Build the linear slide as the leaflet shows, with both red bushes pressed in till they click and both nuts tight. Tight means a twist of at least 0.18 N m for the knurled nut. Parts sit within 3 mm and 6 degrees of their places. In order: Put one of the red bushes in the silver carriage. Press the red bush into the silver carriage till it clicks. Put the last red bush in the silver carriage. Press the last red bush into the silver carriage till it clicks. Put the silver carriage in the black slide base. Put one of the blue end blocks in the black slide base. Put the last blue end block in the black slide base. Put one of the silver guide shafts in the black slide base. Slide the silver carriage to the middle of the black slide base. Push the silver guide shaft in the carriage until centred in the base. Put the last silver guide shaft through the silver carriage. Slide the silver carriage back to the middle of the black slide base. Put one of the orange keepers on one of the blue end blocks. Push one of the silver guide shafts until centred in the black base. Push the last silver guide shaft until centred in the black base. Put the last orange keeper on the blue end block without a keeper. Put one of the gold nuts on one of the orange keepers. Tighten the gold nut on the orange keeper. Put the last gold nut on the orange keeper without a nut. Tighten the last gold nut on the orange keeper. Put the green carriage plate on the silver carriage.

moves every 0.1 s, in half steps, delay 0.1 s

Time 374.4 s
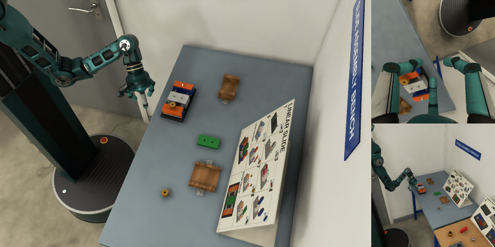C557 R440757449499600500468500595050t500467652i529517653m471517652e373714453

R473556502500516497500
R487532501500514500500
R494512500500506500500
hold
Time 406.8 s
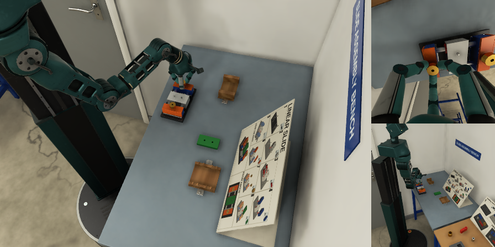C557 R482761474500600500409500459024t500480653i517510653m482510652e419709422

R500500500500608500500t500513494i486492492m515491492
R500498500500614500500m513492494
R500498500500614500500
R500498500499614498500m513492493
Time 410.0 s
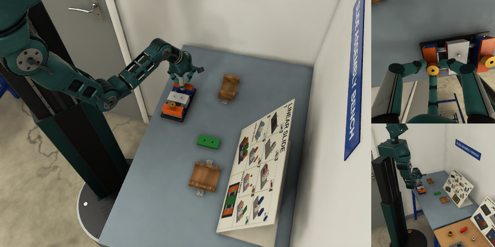C557 R482761475500600500414500449033t500475652i521512652m479512652e419709421

R500500500500504500500
R500500500500508500500t500504500i496497500
R500500500500518500500t500504500i496498500m503498500
R499500498500554500500t500504500m503498500
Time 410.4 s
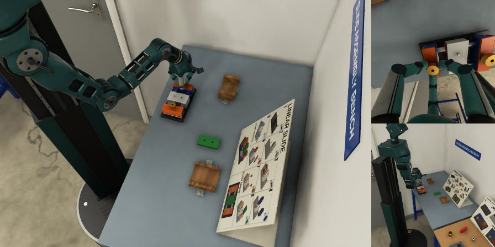C557 R482762474500600500411500455025t500479652i517510653m482511652e419709421

R497500500500590500500t500502499i497498498m502499499
R498500501500610500500t500506497i492495495m508496496
R501500502500614500500t500512494i486492492m513493493
R501498502500614500500t500513494m514492493
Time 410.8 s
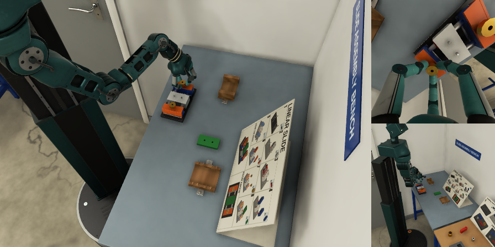C557 R482762474500600500403500524021t500480652i515509651m484510651e421705429

R501498502500612500500i487492493m514492493
R501498502500612500500
R500498500498612501500
R502498499498612501500
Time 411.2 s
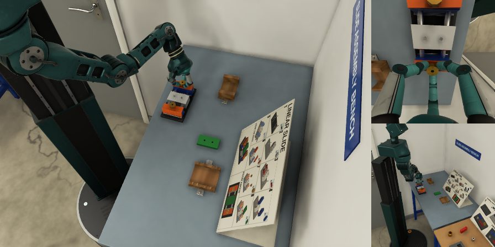C557 R482762475500600501441500581020t500481652i515508651m484509651e427698437

R502498499498606501500
R500496497500568500500
R500496497500528500500
hold
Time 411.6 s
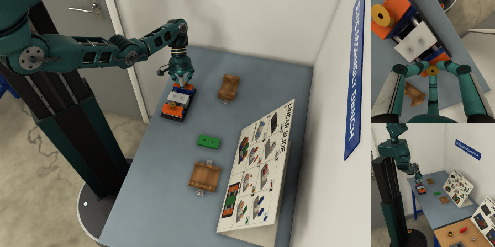C557 R482762475500600500499500600020t500481652i515509651m484509651e438685446

R500498497
hold
R499498498500500500500
hold
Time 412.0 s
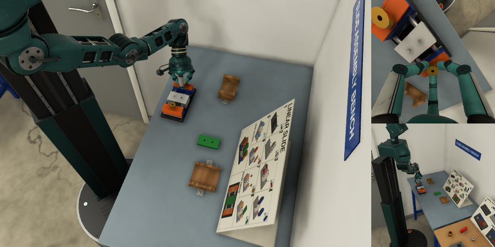C557 R482762475500600499499501600020t500481652i515509651m484509652e439684446

hold
hold
R500498497500496500500t500509495i489493494m512493493
R500498497501486502500t500504499i495497498m505497498
R500500497503448500500t500499500i501500500m499500500
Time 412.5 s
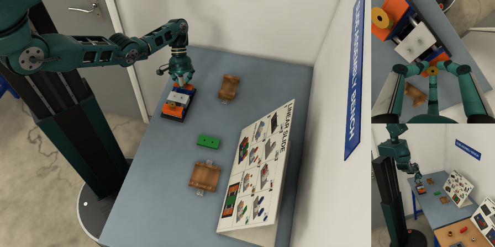C557 R482762475500600499499501600020t500481651i515509651m484509652e439684446

R500500497503408500500t500499500
R500500497502388499500t500498500i501501500m498501500
R499500498499382498500t500498500i501501500m498501500
R500500500499382498500t500497500i502501500m498501500
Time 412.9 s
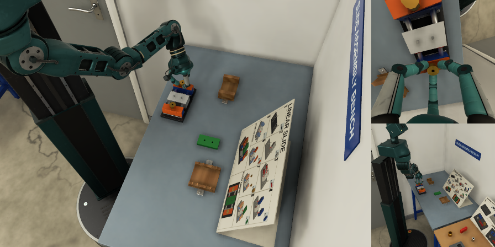C557 R482762474499600500440499580025t500479652i517510652m481511652e428698437

R500500500502382499500
R500502500502382499500i503502500
R499500498502384499500t500499500m499501500
R500500500502384499500t500499500i502501500
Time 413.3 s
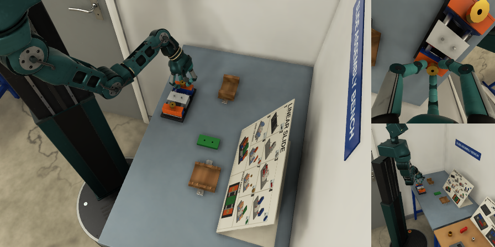C557 R482762474499600499400499508030t500476652i519511652m480512652e420707426

R502500499504392499500i502501500m499501500
R503500500503430497500t500499500
R501498502
hold
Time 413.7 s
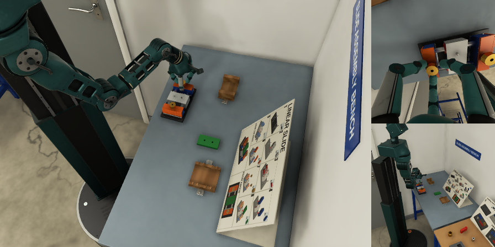C557 R482762474501600500414500449033t500475652i521512652m479512652e418709421

R498500501501500502500
hold
Rm499500500
Rt500502500i498499500m502499500
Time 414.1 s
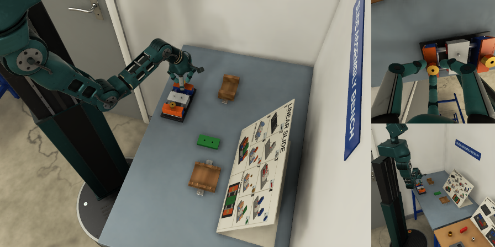C557 R482762475500600500414500449033t500475652i522513652m479512652e419709421

R499500498500502500500t500504500i496498500m504498500
R499500498500504500500
R500500500500508500500t500504500i496498500m504498500
R500500500500518500500t500501500i496498500m504498500
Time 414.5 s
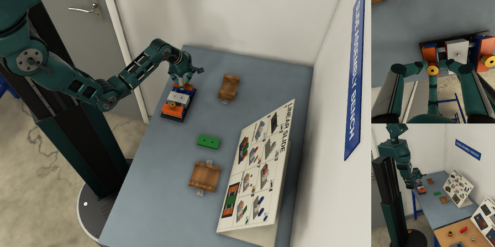C557 R482762474500600500413500451026t500479652i518510652m482510652e418709421

R500500500498554501500t500502499i497498498m503498498
R499502498498590501500t500506497i493496496m508495496
R500500500500608500500t500509496i490494494m511494494
R501500502499612498500t500510496i490494495m512493494
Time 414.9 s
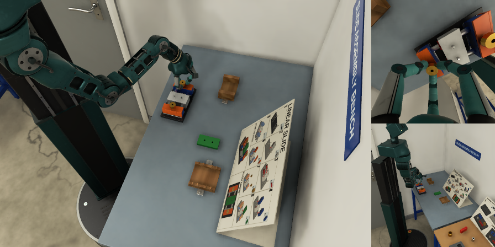C557 R482762474499600500400499503021t500480652i515509651m484509652e420707426

R501498502499614498500t500511495i490494495m513492493
R500498500500614500500t500511495i489493494
R502498499500614500500m513492493
R502498499498614501500
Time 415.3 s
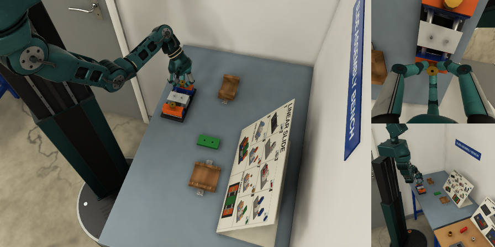C557 R482762475500600501427499568020t500480651i515508650m484509651e425701434

R502498499498612501500
R502498499500604500500
R500498497500568500500
R502498496498528501500
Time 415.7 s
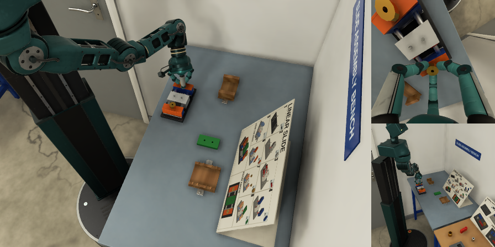C557 R482762475501600500496500600020t500481651i515509651m484509651e438685446

hold
hold
R499498498500500500500
hold
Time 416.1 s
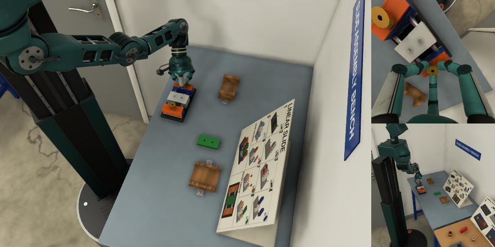C557 R482762475500600499499501600020t500481651i515509651m484509651e439683447

hold
hold
R500500497503496500500t500508496i490494495m512493493
R500500497503486500500t500504498i496497498m505497497
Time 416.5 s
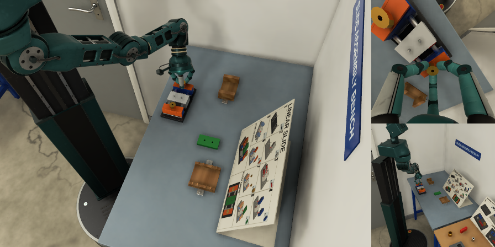C557 R482762475500600499498501600020t500481651i515509651m484509651e439683447

R500500497503448500500t500499500i501500500m499500500
R500500497501408502500
R500500497500388500500t500498500i501501500m499501500
R499500498502384499500t500498500i501501500m498501500
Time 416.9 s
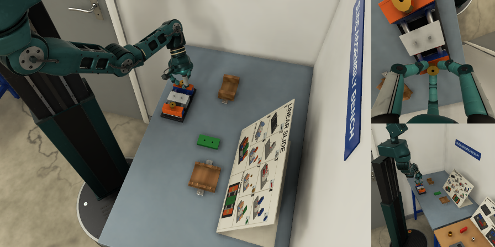C557 R482762475499600500456500590024t500480651i517510651m482510652e433691443

R499500498502384499500t500498500
R500500500502382499500t500499500
R500500500502382499500
R500500500502384499500i502501500m499501500
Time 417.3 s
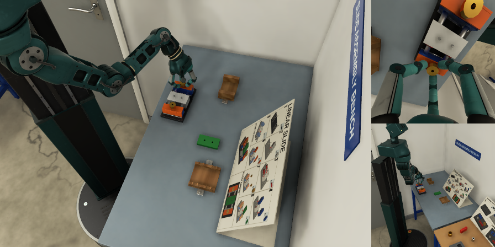C557 R482762474499600499402499518027t500478651i518510651m481511652e421705429

R500500500502384499500t500498501i503502501
R500500500502392499500m498501501
R501500502503430497500
Rt500499500
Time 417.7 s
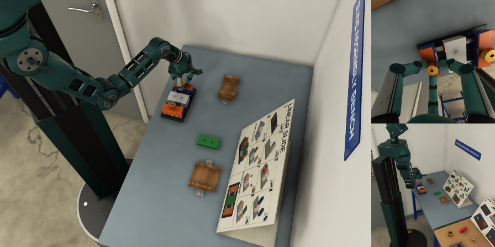C557 R482762474501600499413500451031t500476652i520512652m479512652e418709421

Rt500499500i501501500
R500500500501500502500
hold
hold
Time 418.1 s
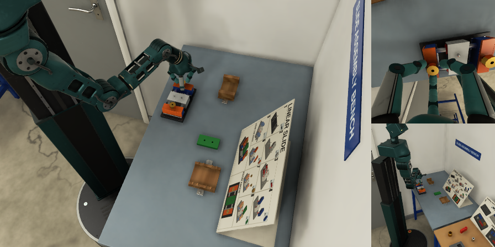C557 R482762475500600500414500449033t500475652i521512652m479512653e419709421

R499500498500502500500t500502500i498499500m503498500
R499500498500504500500t500504500i496498500m505497500
R498500501500508500500
R498500501500518500500t500504500i496498500m504498499
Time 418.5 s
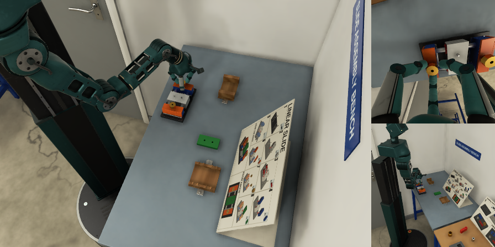C557 R482762474500600501413500451026t500478652i519511652m482510653e418709421

R500500500498554501500t500504500i496498500m501499499
R500500500498590501500t500502499i497498499m504497498
R500500500500610500500t500506497i494496496m509495496
R500500500500612500500t500509495i490494494m514492493
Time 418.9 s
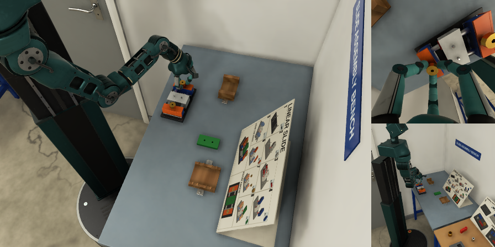C557 R482762474499600500400499504022t500479652i516509652m484510652e420707426

R501498502499614498500t500512495i488493493m516491492
R500498500497614500500i488493493m516491491
R502498499500614500500t500511495
R502498499500612500500
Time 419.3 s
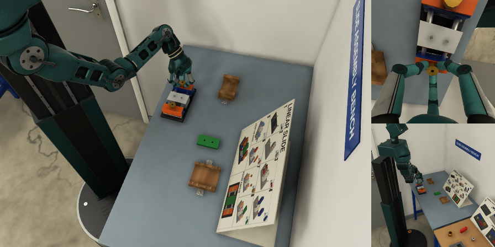C557 R482762475500600501434500575020t500481652i515509651m484509652e428698437

R502498499500612500500
R500498497498606501500
R500496497498570501500
hold
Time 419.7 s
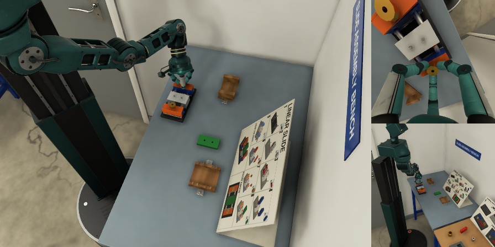C557 R482762475501600500494500600020t500481651i515509651m484509652e436687445

hold
hold
R500498497501496502500t500505498i493496497m508495496
R500498497501486502500t500499500i500500501m501500500
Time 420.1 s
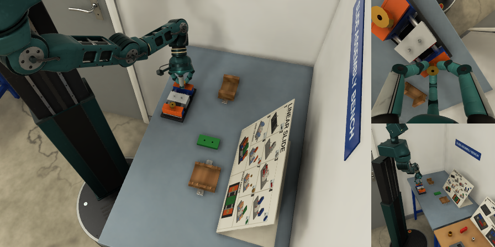C557 R482762475500600499498501600020t500481651i515509651m484509652e439684446

R500500497503450500500i501500500m499500500
R499500498502410499500t500498500i501501500m499501500
R499500498502388499500t500498500i501501499m498501500
R499500498500382500500t500497500i501501499m498501500
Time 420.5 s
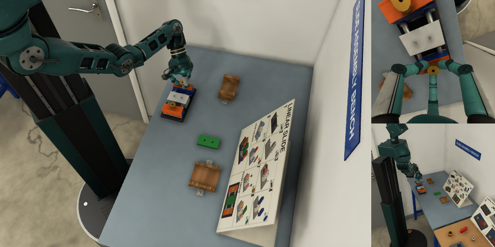C557 R482762475500600500448500586025t500479652i518510652m482510653e430695440

R499500498500382500500t500498500m498501499
R500502500502382499500
R500502500502382499500
R500500500502382499500i502501500m498501500
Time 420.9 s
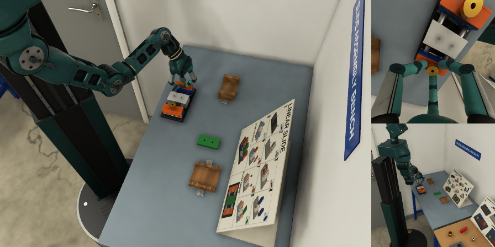C557 R482762474499600499402499519029t500477652i519511651m480511652e421705429

R500498500503382497500t500499501i502501501m498501501
R500498500503392497500t500498501i502501501
R501498502503430497500i502501501
hold
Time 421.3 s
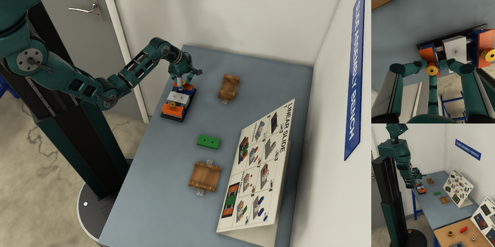C557 R482762474500600499413500451033t500475653i521512652m478512652e419709421

hold
hold
R500500500
Rt500503500i498499500m503499500
Rt500505500i496498500m504497500
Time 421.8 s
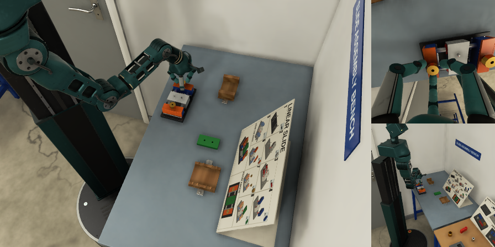C557 R482762475500600500414500449033t500475653i521512652m478513653e419709421

R500500500500504500500t500505500
R500500500500510500500t500505500i496498500m505497500
R498500501500520500500t500502500i498499500m501499500
R499500498500552500500t500505498i495497498m506497497
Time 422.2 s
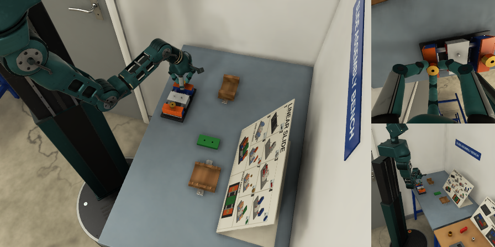C557 R482762475500600500412500453024t500480653i518510652m482510653e418709421

R499502498498588501500t500507496i492495496m509495495
R500500500500608500500t500509496m510494495
R500500500500614500500t500510495i492495495m511494494
R500500500500614500500t500511495i490494494m512493493
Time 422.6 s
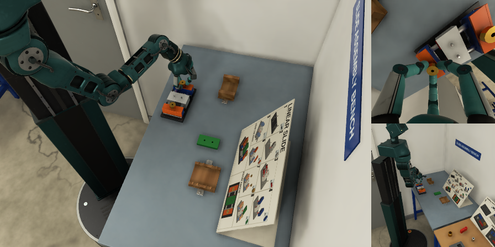C557 R482762475500600500401500513021t500481652i516509651m483510652e421705429

R500498500500614500500t500512494i489493493m514492492
R500498500500614500500t500512494i488493493m514491492
R500498500498612501500m514491492
R500498500498612501500i488493494m514491492
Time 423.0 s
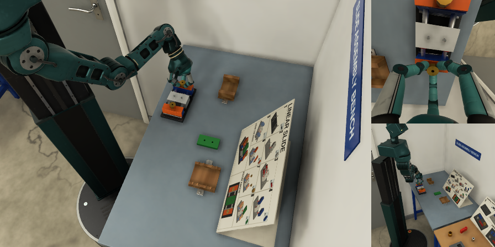C557 R482762475500600501442500581020t500481652i515509651m484509651e430695440

R502498499498606501500m514491492
R500496497498568501500
R500496497500528500500
hold
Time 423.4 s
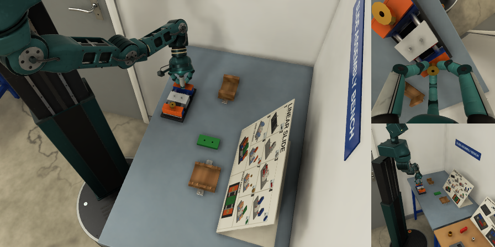C557 R482762475500600500498500600020t500482652i516509651m484509651e439684446

R500498497500500500500
Rt500508497i492495496m509494495
Rt500509496i491494495m511493494
R500500500t500510495i489493494m513492493
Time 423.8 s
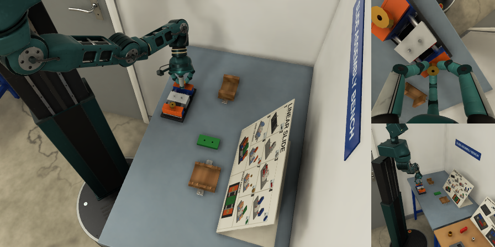C557 R482762475500600500499500600020t500482652i516509651m484509651e439683446

Rt500510495m513492493
Rm513492493
Rm512492493
Rt500509496i490494495m511493494
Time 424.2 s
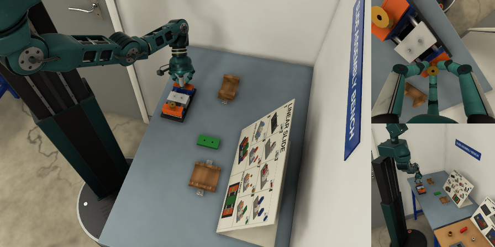C557 R482762475500600500499500600020t500482652i516509651m484509651e439683447

R499498498500498500500t500504498i496497498m505497498
R499498498500492500500t500499500i501500500m499500500
R499498498500458500500t500499500
R500500500500416500500t500498500i501501500m499501500
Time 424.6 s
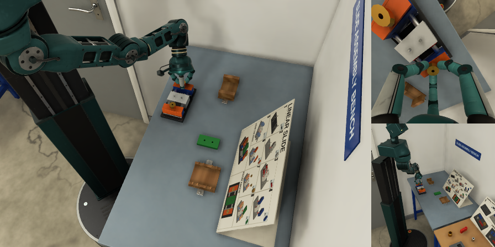C557 R482762475500600500487500599024t500480652i517510652m482510652e437686445

R499500498502390499500t500498500i502501500m498501500
R499500498502384499500t500498500m498501500
R497500497500386500500i502501500
R499500498499384498500t500498500i502501500m498501500
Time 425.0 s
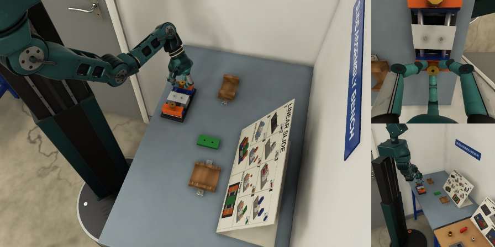C557 R482762475499600500420499560028t500478652i519511652m481511652e425700435

R500500500500384500500t500498500m498501500
R500500500500384500500i502501501
R499500498502386499500t500498501
R500502497502388499500m499501501
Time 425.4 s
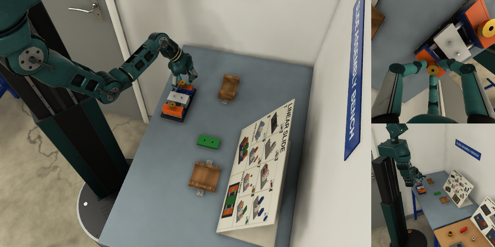C557 R482762475500600499402499481032t500476652i521512652m479512652e419708424

R502500499502422499500t500499500
R503500500502466499500
hold
hold
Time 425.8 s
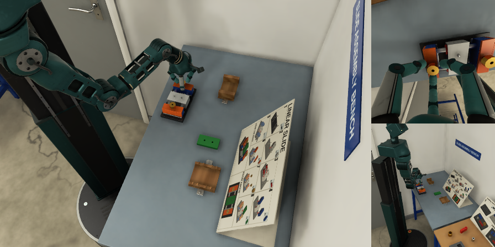C557 R482762475501600500414501448034t500475652i521512652m478513653e419709421

hold
hold
R499500498501502502500t500504500i496498500m505497500
R499500498501504502500
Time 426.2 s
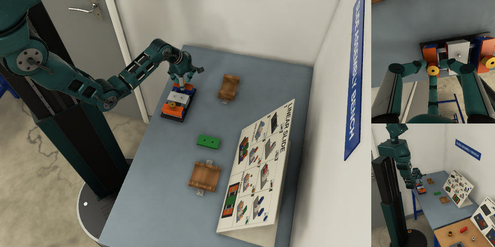C557 R482762475500600500414500449033t500475652i521512653m479512653e419709421

R499500498500508500500t500504500i496497500m505497500
R498500501500520500500t500504500i496498500m504498499
R498500501498554501500t500504500
R500500500498590501500t500503499i496498498m505497498
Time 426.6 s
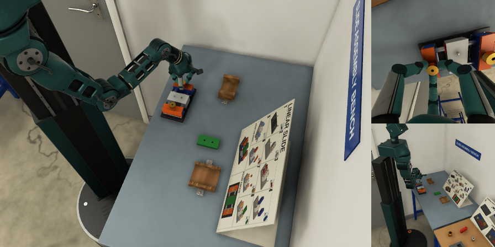C557 R482762474500600500406500466023t500479653i517510653m483510653e419709422

R500500500500608500500t500506496i492495495m509495495
R500500500499612498500t500510495i487493493m514492493
R500500500499614498500t500511495i487492493m515491492
R500498500500614500500t500511495i486492493m515491492
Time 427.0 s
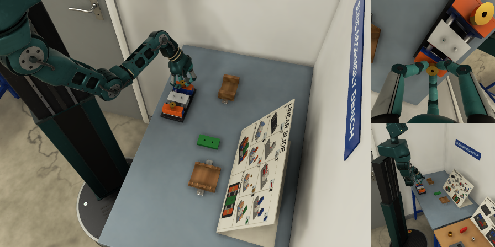C557 R482762475500600500409500542020t500480652i515509651m484509652e423703432

R502498499500614500500t500511495
R502498499498614501500
R502498499498614501500i487492492
R500498497498606501500
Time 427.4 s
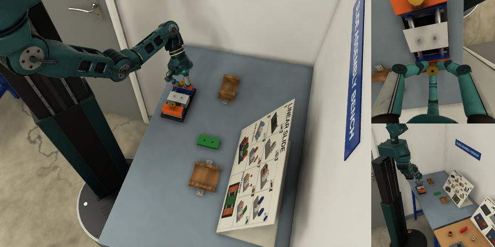C557 R482762475500600500469500595020t500481651i515509652m484509652e434691443

R500496497500568500500
hold
R499498496500504500500
hold
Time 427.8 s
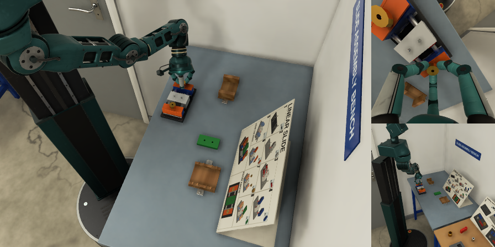C557 R482762475501600500499500600020t500481651i515509652m484509652e439684446

hold
R499498498500500500500
hold
hold
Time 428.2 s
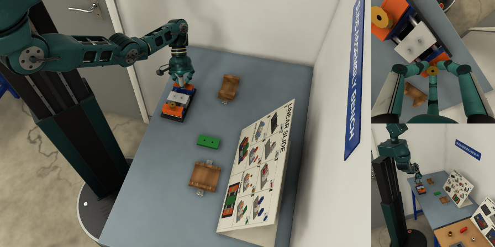C557 R482762475501600499499501600020t500481651i515509651m484509652e439684447

hold
R500498497501496502500t500509496i488493494m514492493
R500498497501486502500t500504499i495497498m506496498
R500500497501448502500t500499500i501500500m499500500
R499500498503408500500
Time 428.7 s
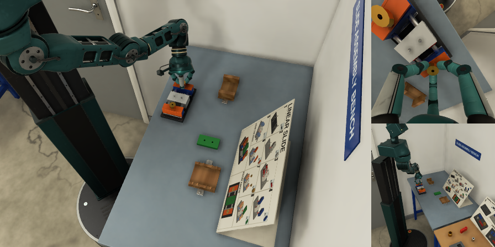C557 R482762475500600499492501600021t500481652i516509652m484509653e437687445

R499500498502388499500t500498499i501501499m498501499
R499500498500382500500t500498500i501501500m498501500
R499500498500382500500t500497500i502501500m498501500
R500500500502382499500t500498500i502501500m498501500
